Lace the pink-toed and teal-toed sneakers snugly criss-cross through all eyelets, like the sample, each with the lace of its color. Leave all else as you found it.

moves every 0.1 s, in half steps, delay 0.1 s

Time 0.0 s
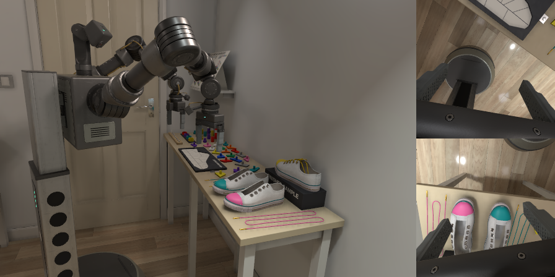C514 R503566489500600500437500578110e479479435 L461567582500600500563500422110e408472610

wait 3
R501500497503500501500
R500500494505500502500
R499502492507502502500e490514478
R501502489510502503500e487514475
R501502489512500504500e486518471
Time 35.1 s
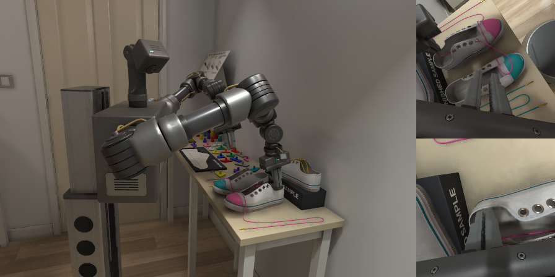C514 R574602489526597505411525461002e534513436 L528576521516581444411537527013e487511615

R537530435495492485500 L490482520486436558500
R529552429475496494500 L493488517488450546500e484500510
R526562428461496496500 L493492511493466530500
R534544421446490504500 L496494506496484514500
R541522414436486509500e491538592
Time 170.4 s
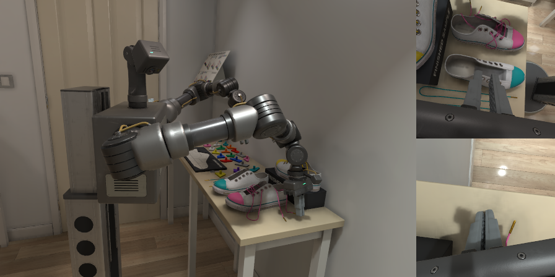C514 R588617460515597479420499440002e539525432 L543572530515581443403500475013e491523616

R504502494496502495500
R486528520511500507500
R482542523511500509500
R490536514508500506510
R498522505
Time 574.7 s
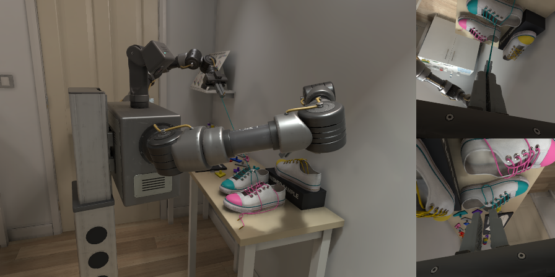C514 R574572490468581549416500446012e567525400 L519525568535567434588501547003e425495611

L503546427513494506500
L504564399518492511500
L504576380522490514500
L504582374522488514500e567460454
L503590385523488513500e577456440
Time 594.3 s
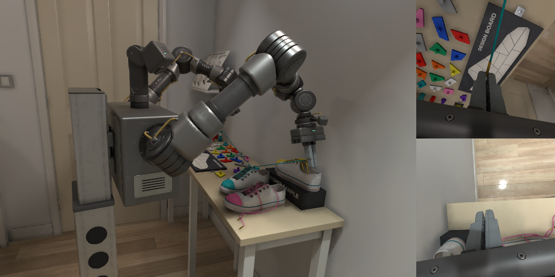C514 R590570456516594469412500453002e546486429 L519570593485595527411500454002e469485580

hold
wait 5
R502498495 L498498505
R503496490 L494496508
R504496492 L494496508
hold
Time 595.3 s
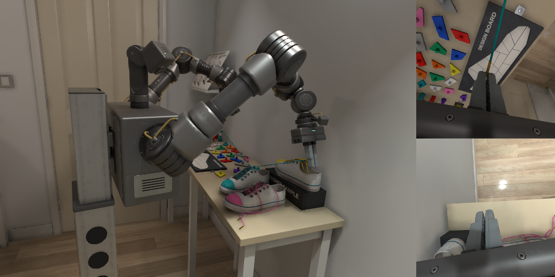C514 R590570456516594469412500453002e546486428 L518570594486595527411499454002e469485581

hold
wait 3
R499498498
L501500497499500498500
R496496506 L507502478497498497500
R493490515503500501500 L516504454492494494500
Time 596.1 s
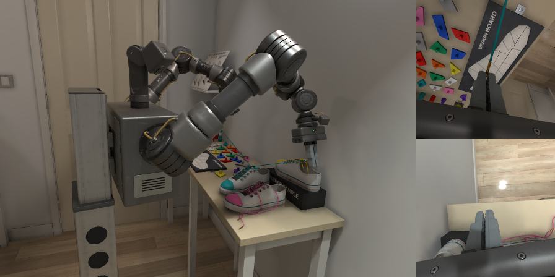C514 R590570455516594469412500453002e546485428 L518569594486595526411500453002e468485581

R483482531 L529510416486490490500
R477474544505500502500 L540516387478486486500e516510499
R473470551505500502500e475480532 L545518366473484484500e523516499
R472468554506500504500e466474537 L546520362473482484500e525522500
R472470554505500502500e464476538 L533532368476480485500e528532507
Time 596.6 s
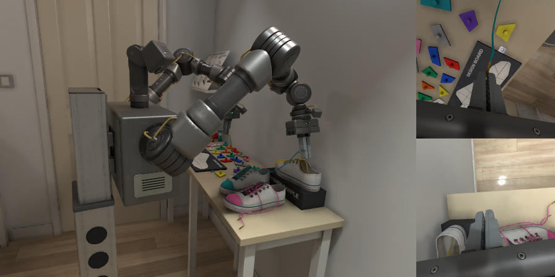C514 R586565464515595472412500453002e543483432 L527572570494599511417501445002e472487580

R473470551505500502500e471482533 L514550381481476487500
R480478541505500502500 L485578400487470494500
R486484528505498502500 L460600412492464496500
R489490523509492508500 L444614422497460499500
R488488525515482514500 L438612428498460501500e546564503
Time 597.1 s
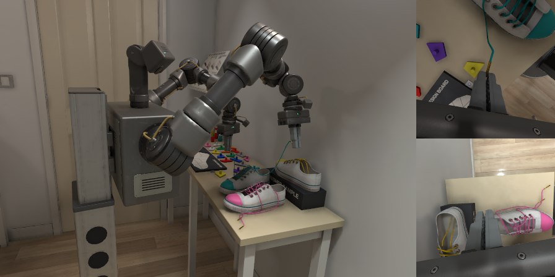C514 R581559474513596476412500453002e537479439 L525589545500600500432500426002e480497583

R480484541529466522500 L434602442498460501500e541558497
R473480556541452526500 L433590457500460500500
R466474569547440526500 L435580469500460500500
R462468574546432522500 L441574476500462500500
R459462584535418511500 L463564483498472501500
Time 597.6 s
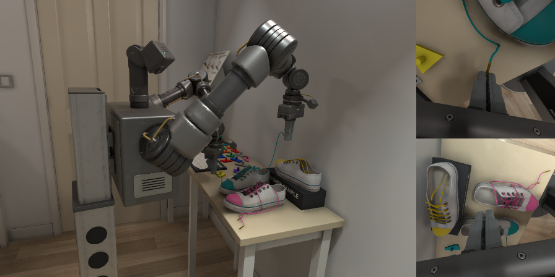C514 R575554486498600505434502425002e540480429 L510612533500600500460500408002e490511583

R453456592525406498500 L488552489500484500500
R449452600517398488500 L504536494
R446450601513394483500 L508524497500498500510
R447450598513394483500
R448454596513394483500 L504502499
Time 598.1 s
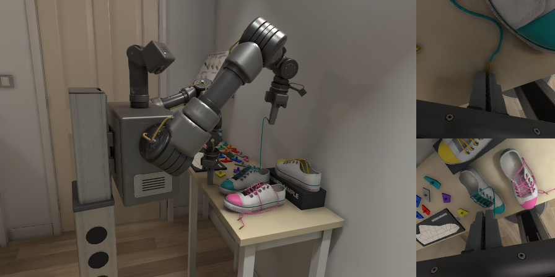C514 R563543509491598517510518402002e535477436 L507622531500600500470500405011e495521581

R449468593518396483500 L502486499
R449486591522396484500 L501470502500502500500
R449506585528398484500 L498442511499508496500e468448513
R449522581533400485500 L495418523496516495500e445430531
R449530581538402483500 L491398543492530490500
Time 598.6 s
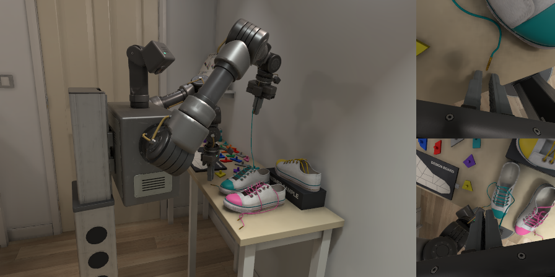C514 R551539531487596524583524449002e527475449 L508615532501600499467500406012e493517582

R449534581540404480500 L487392561489544487540
R450538576537410479500 L487394579488550483540
R449548566533418478500 L489398586487552479540
R445572542523432480500 L503406594483546481540
R441596518511446483500 L513414601481540481540e358512580
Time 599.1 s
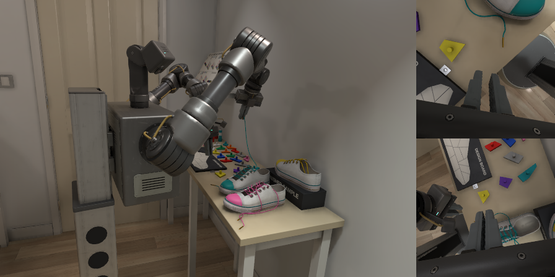C514 R538549548479590538596511526002e531480454 L505590549512598487435498424012e465503602

R437616500502458487500 L526422607477534482540e378522563
R437626494495464487500 L529426609476532481540
R435628490494464487500e508540548 L530428608476532481540
R435628490494464489500e521556550 L527432603478530480540
R430622488496460493500e522564552 L523446581483522482540
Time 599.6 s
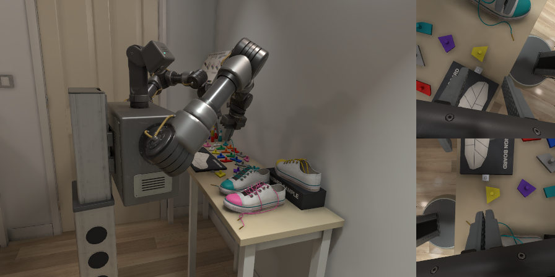C514 R523577549477593530582501558002e531486464 L511571574520591464416497446055e437508617

R425612490497456497500e517568556 L517464556489514487540
R415598493498450501500e510566556 L509482527496508493534
R408588496501444504500e509572556
R410584497504444505500e509578552
R420582495504448507500e507580546
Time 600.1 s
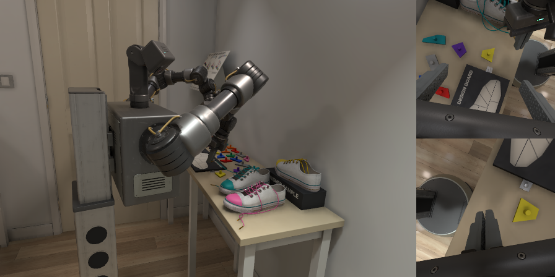C514 R503603547468593518552501586002e535503477 L513565584523586455411500454110e432509619

R455572492503462503500e509568533
R494562489501476497500e513556519
R523550488500490494500e519546506
R530542488497496492500e520540502
R524532490
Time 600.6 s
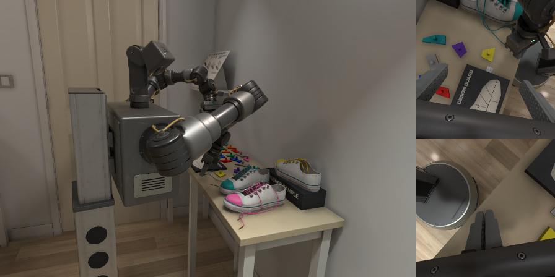C514 R498618545465593511530500595002e538519484 L514565584523586456411500454110e432509618

R513520495499500496510
R506510498
hold
hold
R500496500
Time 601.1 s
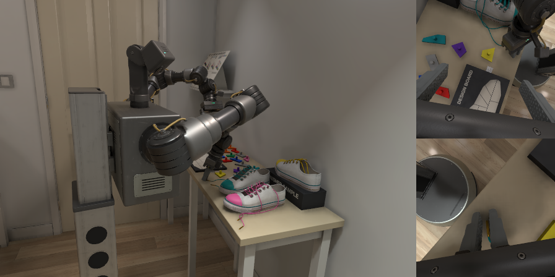C514 R500622544467594510530500596012e540523484 L514565584523586456411500454110e433509619

R500484500
R501464497499502498500
R509430490499508496500
R521400482496518493540
R538380470492532488540
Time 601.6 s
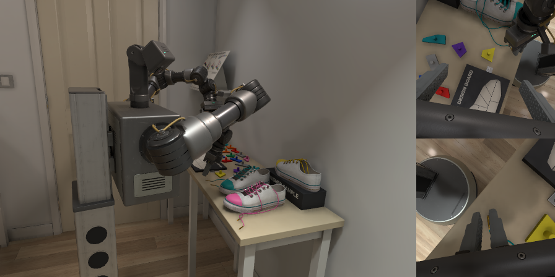C514 R501613543469594511533500594012e539518482 L514565584523586455411500454110e433509619

R551374457489542485540
R560374448490548484540
R567380443493550485540
R579402433497544491540
R587424422499538496540e520448392
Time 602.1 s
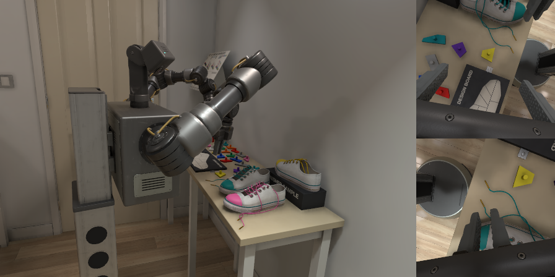C514 R515584532485598513564500577023e539495465 L514565584523586455411500454110e433509619

R598444410503534501540
R603450406503532503540
R606452403506532504540
R601456406506530504536
R580466424504524505500
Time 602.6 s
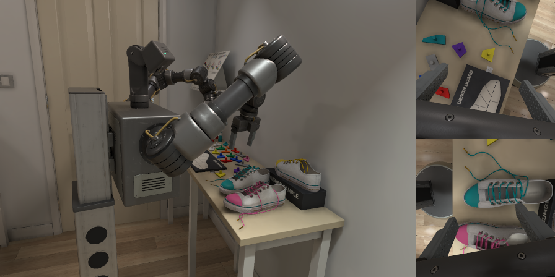C514 R539570510488597520583499555095e546487436 L514565584523586456411500454110e433509618

R555476450501516504500
R528488476501508502500
hold
hold
hold
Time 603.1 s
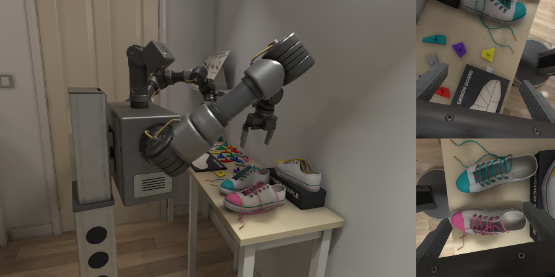C514 R549566501488596523588500547110e549488421 L514565584523586456411500454110e433509618

hold
hold
hold
hold
hold
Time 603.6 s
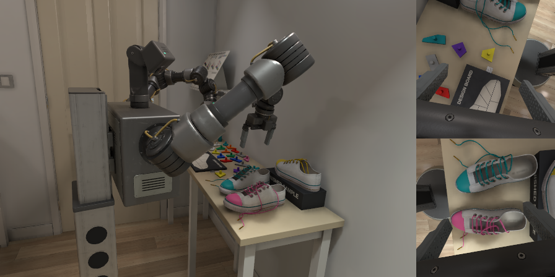C514 R549566501488597523588500547110e549488421 L514565584523586456411500454110e433509618

hold
hold
